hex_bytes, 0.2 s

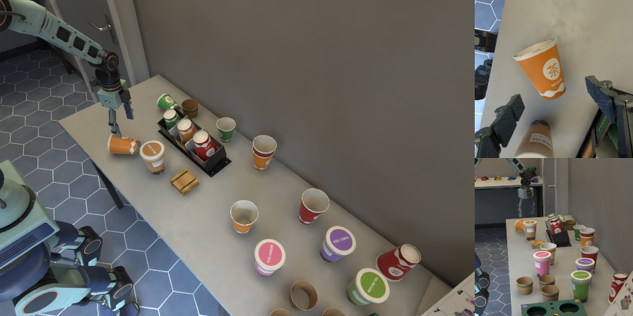R -395 772 771, -3 100 0, 18 1 98, 95. Base. Camera 915, 5 78 63, 100 -6 0

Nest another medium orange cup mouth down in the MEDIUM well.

8447868E77FF7FD6FA4F5800800800
